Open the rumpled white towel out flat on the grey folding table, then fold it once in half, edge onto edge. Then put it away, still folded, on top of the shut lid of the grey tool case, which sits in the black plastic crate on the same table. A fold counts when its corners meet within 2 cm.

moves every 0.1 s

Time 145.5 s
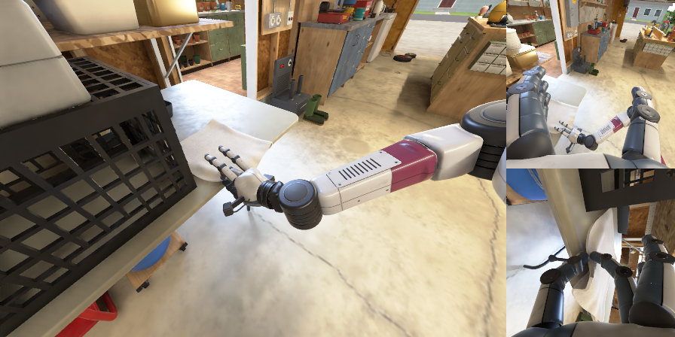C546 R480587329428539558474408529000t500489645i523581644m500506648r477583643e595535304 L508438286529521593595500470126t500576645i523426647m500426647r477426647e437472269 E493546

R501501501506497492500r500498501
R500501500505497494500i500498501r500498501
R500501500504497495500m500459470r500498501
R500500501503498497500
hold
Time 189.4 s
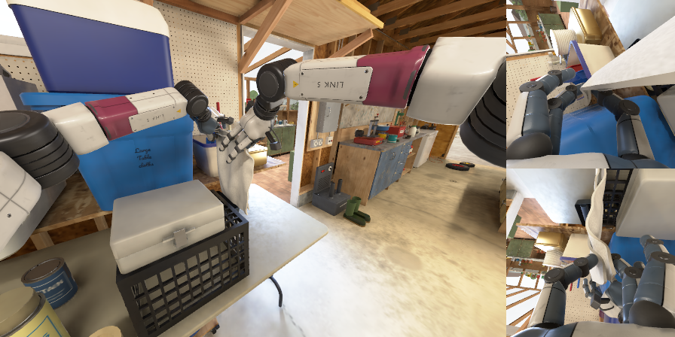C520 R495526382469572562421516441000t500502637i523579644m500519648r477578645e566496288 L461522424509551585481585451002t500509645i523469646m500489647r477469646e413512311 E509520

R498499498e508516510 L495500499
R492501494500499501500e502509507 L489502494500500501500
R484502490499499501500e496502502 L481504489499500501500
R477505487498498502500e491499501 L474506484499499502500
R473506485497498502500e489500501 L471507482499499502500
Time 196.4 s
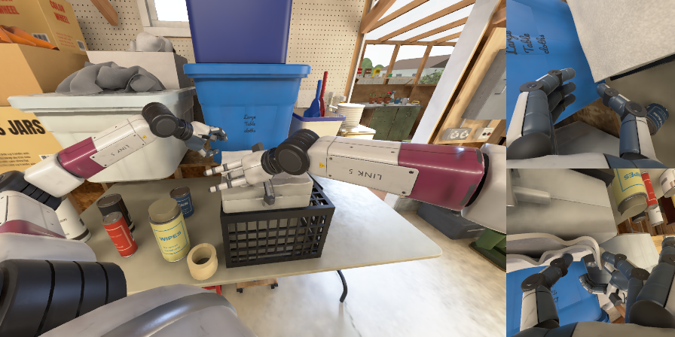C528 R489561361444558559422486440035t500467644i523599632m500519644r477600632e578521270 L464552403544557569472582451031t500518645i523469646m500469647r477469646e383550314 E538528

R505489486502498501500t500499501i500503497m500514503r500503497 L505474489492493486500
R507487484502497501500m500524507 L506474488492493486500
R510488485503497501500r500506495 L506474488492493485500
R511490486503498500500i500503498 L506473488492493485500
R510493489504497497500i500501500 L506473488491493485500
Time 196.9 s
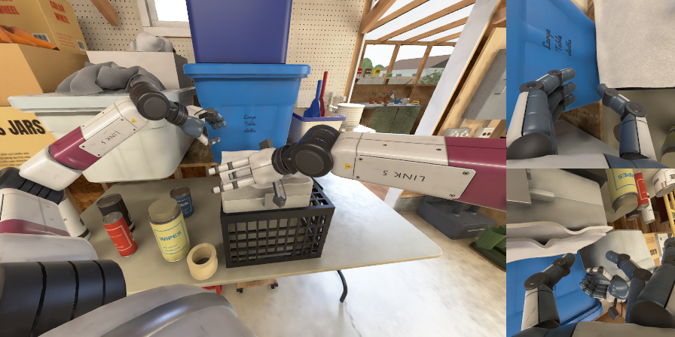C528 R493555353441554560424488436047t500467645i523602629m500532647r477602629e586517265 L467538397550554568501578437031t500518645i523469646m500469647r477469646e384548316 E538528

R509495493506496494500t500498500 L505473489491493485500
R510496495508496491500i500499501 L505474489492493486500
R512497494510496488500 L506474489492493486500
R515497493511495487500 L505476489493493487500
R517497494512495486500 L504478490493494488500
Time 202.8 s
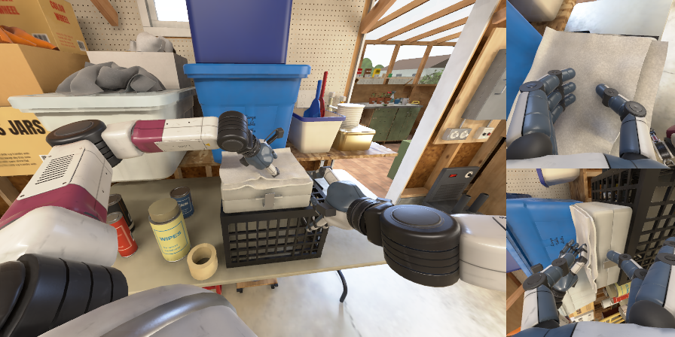C528 R539560341480531593506595470050t500465645i523602630m500533647r477602629e612515243 L516563378549567556540540418030t500517645i523469646m500469647r477469646e409530338 E538528

L501500488
L502500486
L502500485
L502500486
L502500487
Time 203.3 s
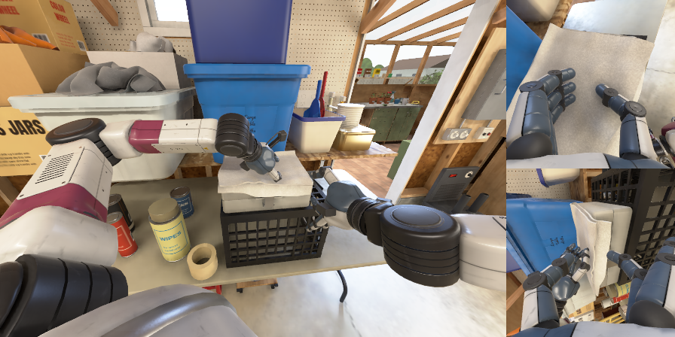C528 R539560341480531593506595470050t500465645i523602630m500533647r477602629e612515243 L517562371549567556540540418030t500517645i523469646m500469647r477469646e409529338 E538528

L501499489
L500494495
L498488500
L495484505
L492484509
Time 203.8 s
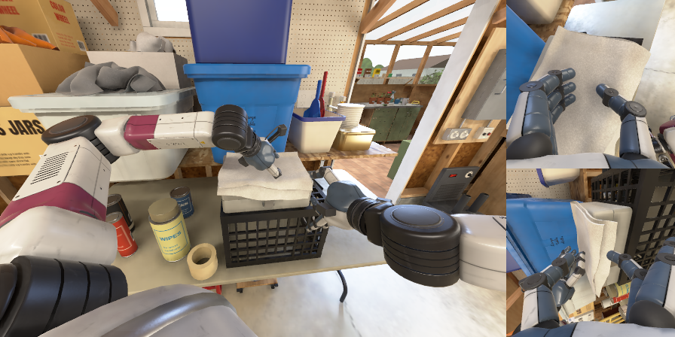C528 R539560341480531593506595470050t500465645i523602630m500533647r477602629e612515243 L516557370549567556540540418031t500518645i523469646m500469647r477469646e408528337 E538528

L487484515
L483486521
L479485527
L477483530
L477483531
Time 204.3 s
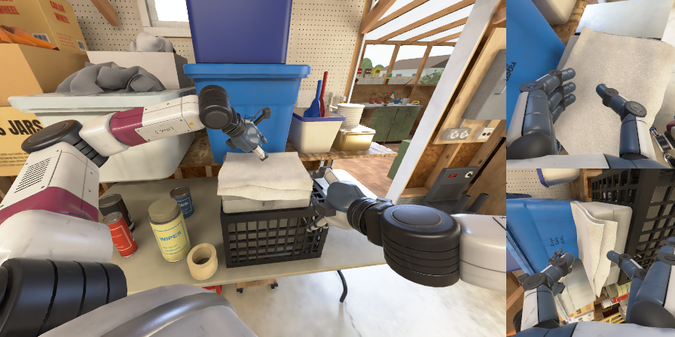C528 R539560341480531593506595470050t500465645i523602630m500533647r477602629e612515243 L505549383549567556540540417031t500518645i523469646m500469647r477469646e402530334 E538528

L478485529
L481487525
L484489520
L489492515
L492495510
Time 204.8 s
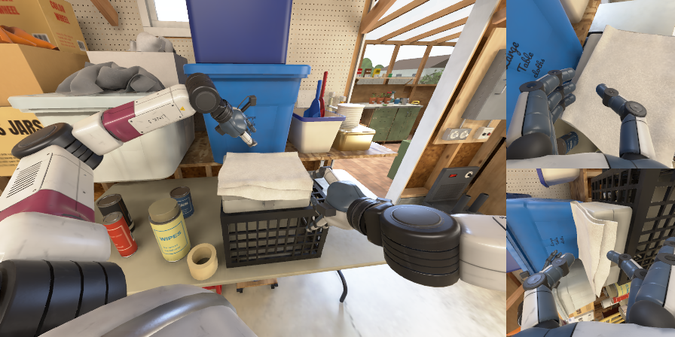C528 R539560341480531593506595470050t500465645i523602630m500533647r477602629e612515243 L497543394549567556540540417031t500518645i523469646m500469647r477469646e400531332 E538528

L496497505
hold
L500500500
hold
hold
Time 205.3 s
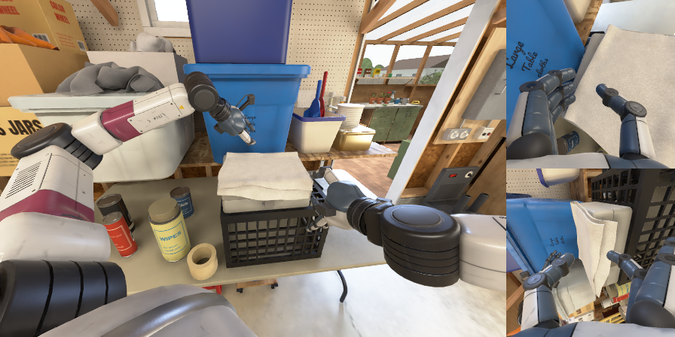C528 R539560341480531593506595470050t500465645i523602630m500533647r477602629e612515243 L496542395549567556540540418031t500518645i523469646m500469647r477469646e399531332 E538528

R494505504502500500500t500504500m500496500
R488511509505500501500t500505500m500495500
R483515513507500502500m500495500
R481516514508500502500t500505500m500496500
R483514513507500501500t500505499m500491498r500499501
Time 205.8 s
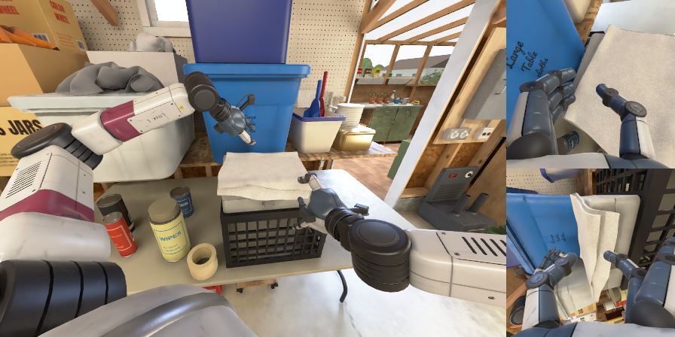C528 R532566346480521596504598479040t500470645i523602630m500527647r477602629e609527251 L496543395549567556540540418031t500518645i523469646m500469647r477469646e399531331 E538528

R487510513505500501500t500502500m500498500r500501500
R491506514503500501500t500505499m500493498r500499501
R494504514t500500501m500503501r500500499
R495502514
R496500514r500503497
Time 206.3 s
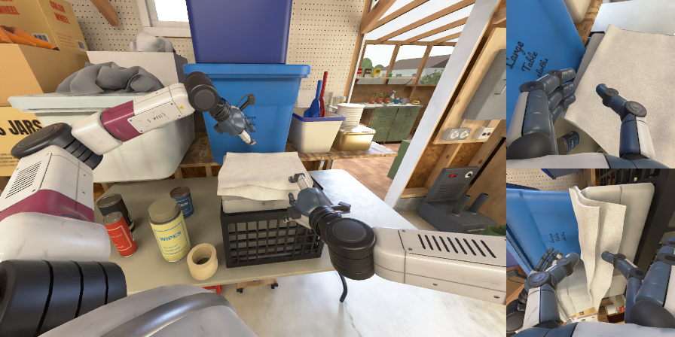C528 R528568353479517596503598483034t500473645i523602630m500525646r477599632e604534257 L496542395549567556540540418031t500518645i523469646m500469647r477469646e399531332 E538528

R496499513t500499500
R497498511r500504496
R498495507r500504496e495492503
R499491502
R500491499
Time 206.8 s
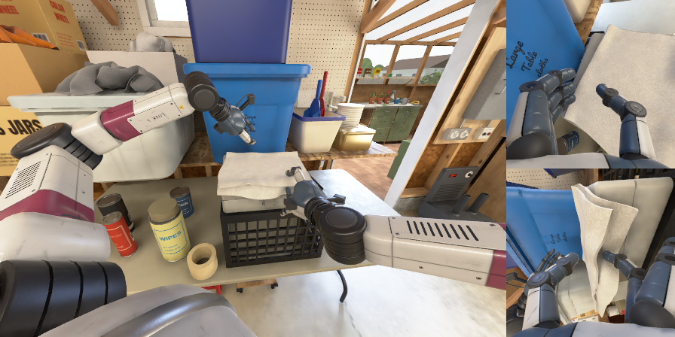C528 R526565358479518596503598483037t500472645i523602630m500526647r477600632e601531259 L496542395549567556540540418031t500518645i523469646m500469647r477469646e399531331 E538528

R501491498
R501492498
R500493498
R500495499
hold
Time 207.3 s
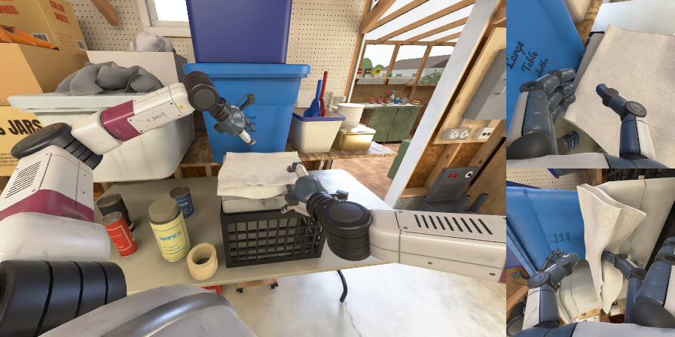C528 R527562357479518596503598483037t500472645i523602630m500526647r477600632e602528258 L496542395549567556540540418031t500518645i523469646m500469647r477469646e399531332 E538528

R500500500
hold
Rt500504500m500496500r500503497
R500502499t500505500m500495500
R501505499t500505500m500495500
R501506499t500505500m500495500
R500506499t500505500m500495500
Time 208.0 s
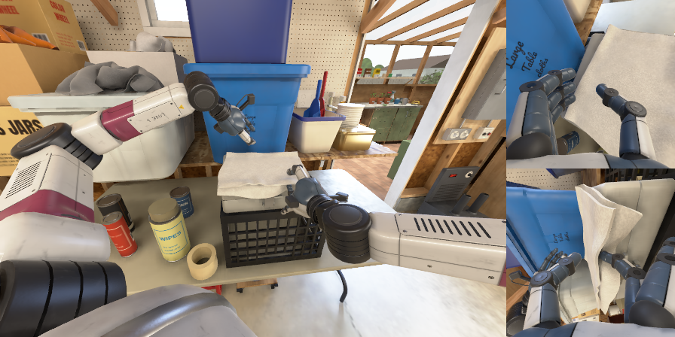C528 R527564357479517596504598483027t500477645i523602630m500521647r477599632e602529258 L496542395549567556540540418031t500518645i523469646m500469647r477469646e399531331 E538528

R500506498t500505500m500495500
R500506498t500505500m500495500
R500506499t500505500m500495500
R500506499t500505500m500495500
R500505499t500505500m500495500
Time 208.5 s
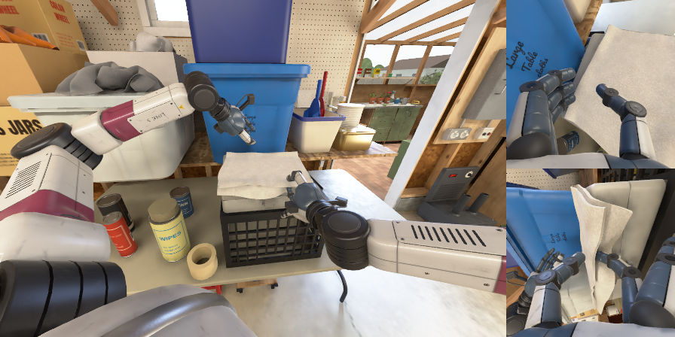C528 R527567356479518596503598483013t500483645i523602630m500514647r477599632e602532258 L496542395549567556540540418031t500518645i523469646m500469647r477469646e399531331 E538528

R500504499t500505500m500494500
R500503500t500505500m500494500
R500503500t500505500m500494500
Rt500505500m500494500
R500502500t500506500m500493499
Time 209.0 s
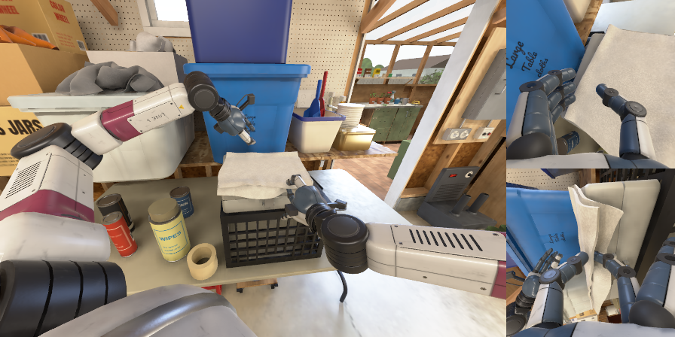C528 R527568356479518596503598483004t500488645i523602630m500509648r477599632e602533258 L496542395549567556540540418031t500518645i523469646m500469647r477469646e399531331 E538528

Rt500507499m500492498
Rt500507497m500489495
Rt500518491i500498502m500473485r500501499
Rt500526485i500495504m500461474r500498502
Rt500529482i500492507m500458469r500495504
Rm500458470r500494504
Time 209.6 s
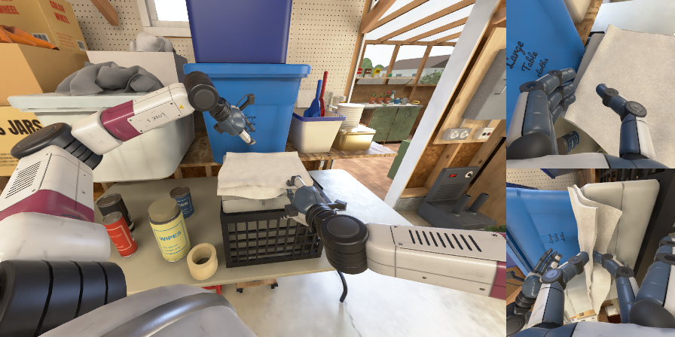C528 R527569356479517596503598483000t500489646i523599633m500507648r477597634e602534259 L496542395549567556540540418031t500518645i523469646m500469647r477469646e399531332 E538528

Ri500494505r500494504
Ri500493505r500494504
R500499499i500495503r500493504
R500494499i500497502r500493504
R500490499r500494503
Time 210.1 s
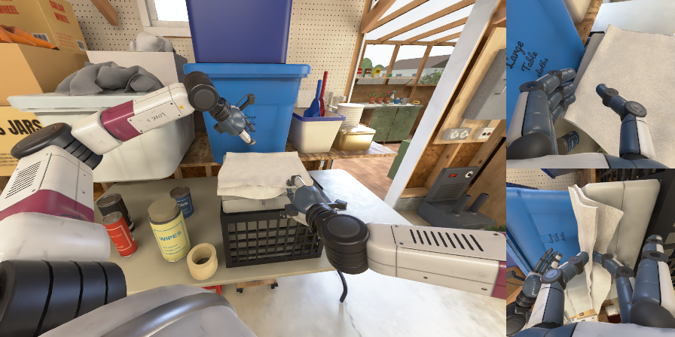C528 R527568355479518596504598483000t500489646i523587641m500507648r477587641e603533258 L496542395549567556540540418031t500518645i523469646m500469647r477469646e399531331 E538528

R500486499r500494503
R500484499
R500482501501500500500r500495502
R499480502502500500500
R499477503503500500500
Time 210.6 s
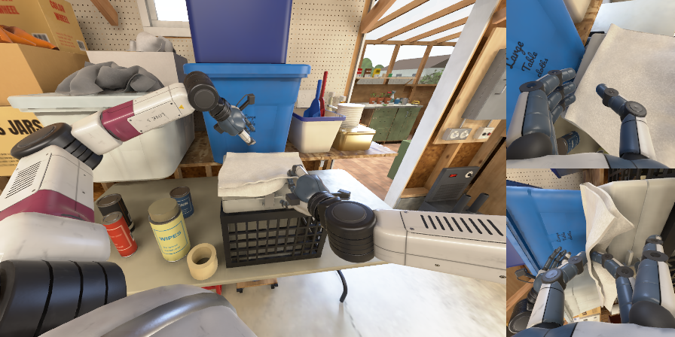C528 R527559355479516596504599484000t500489646i523587642m500507648r477578645e602527257 L496542395549567556540540418031t500518645i523469646m500469647r477469646e399531331 E538528

R499475504503500501500
R499474504503500501500
R499475504i500502499
R499480503502500500500
R499485502502500500500
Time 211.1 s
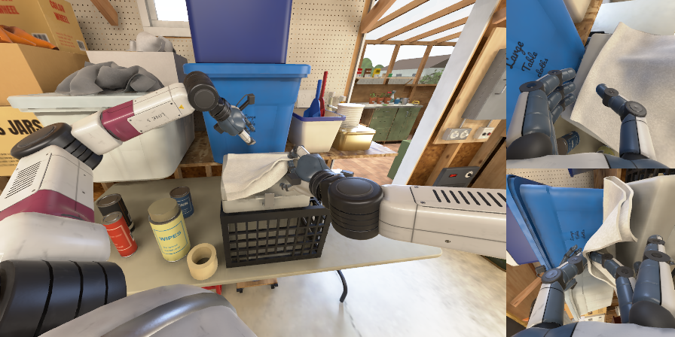C528 R526546357479512597503599488000t500489646i523588641m500507647r477578645e601521256 L496542395549567556540540418031t500518645i523469646m500469647r477469646e399531332 E538528

R500492501
hold
hold
hold
hold
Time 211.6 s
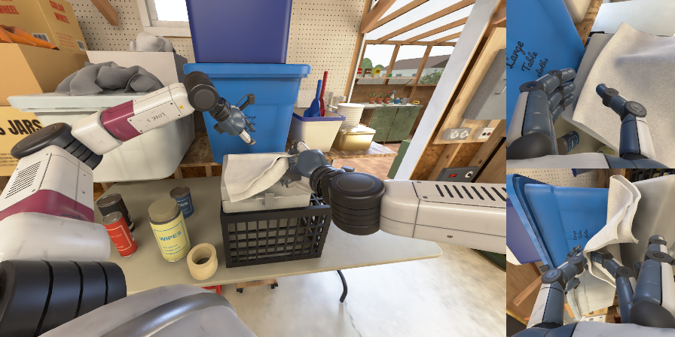C528 R526544358479511597503599489000t500489646i523589640m500507647r477578645e601520256 L496542395549567556540540418031t500518645i523469646m500469647r477469646e399531331 E538528

hold
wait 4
R500508497499500500500e502501499
R501516493498500500500e503504499
R502522490497500500500e504508498
R502524490497500499500e504507499
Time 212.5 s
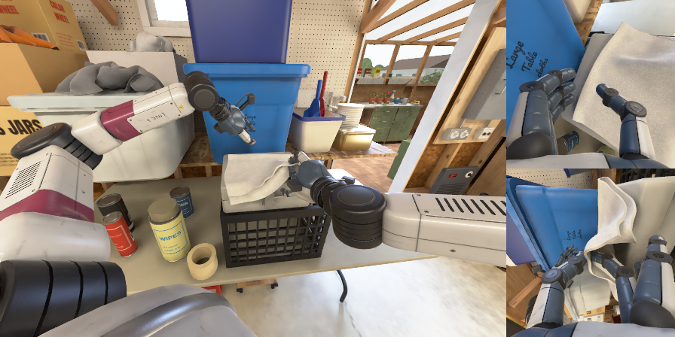C528 R527551355479514597503599486000t500489646i523589640m500507648r477578645e602522256 L496542395549567556540540418031t500518645i523469646m500469647r477469646e399531331 E538528

R502523491497500499500e504507499
R501522492497500500500 L500502500
R501518494498500500500 L503508502
R501516495 L505515504
R501515496 L507520505
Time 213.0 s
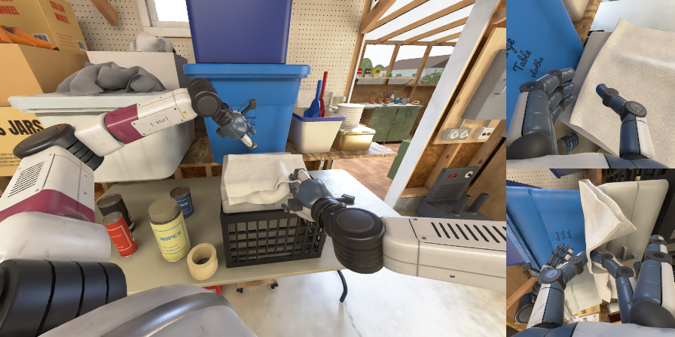C528 R527561351479517596504598483000t500489646i523589640m500507648r477578645e604527256 L497546395549567556540540418031t500518645i523469646m500469647r477469646e400531332 E538528

R500515497 L508521505
R500513498 L507521504
R500510498 L505519503
R500506499 L503515502
L502513501
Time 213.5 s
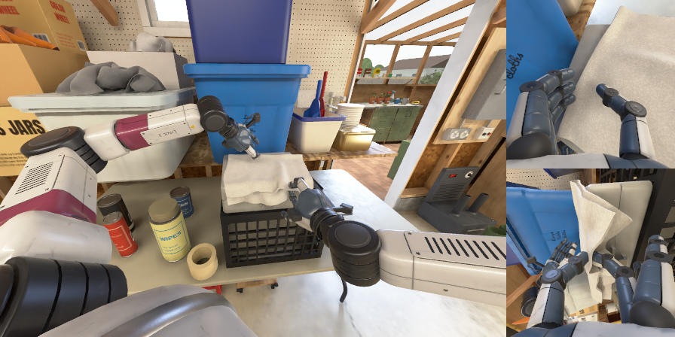C528 R527567350479518596504598483000t500489646i523589640m500507648r477578645e605532256 L501557398549567556540540418031t500518645i523469646m500469647r477469646e401533333 E538528

R500500500 L501512501
L500512501
L500511500
L501510500
hold
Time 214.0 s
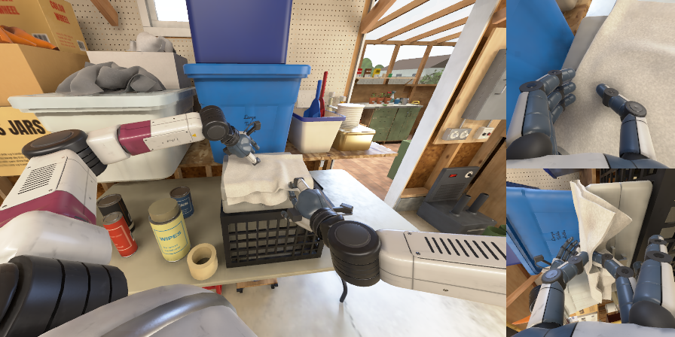C528 R527567350479518596504598483000t500489646i523589640m500507648r477578645e605532256 L501562398549567556540540418031t500518645i523469646m500469647r477469646e400534333 E538528

hold
hold
R500499500t500526485i500501499m500463475r500502499 L500501500
R500498500t500511492i500506496m500481488r500511494
R500497501t500494498i500507495m500505497r500517490
R500497501t500488499i500512491m500514499r500519488 L500500500
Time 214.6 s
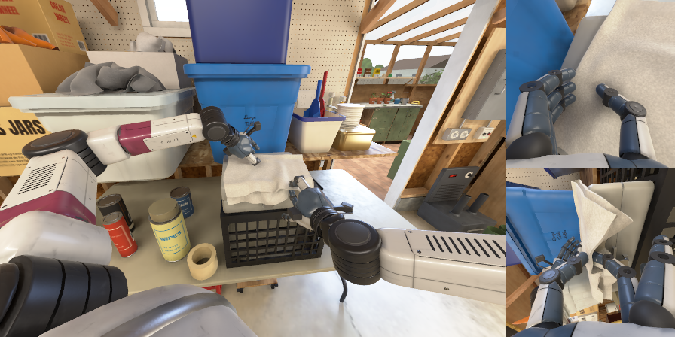C528 R527566350479518596504598483002t500488645i523593637m500508646r477587640e605531256 L501562398549567556540540418031t500517645i523469646m500469647r477469646e400534333 E538528

R500497501t500487500i500510492m500516500r500516489
R500497500
R500497500t500496500m500504500
R500497501
R500496501m500499500
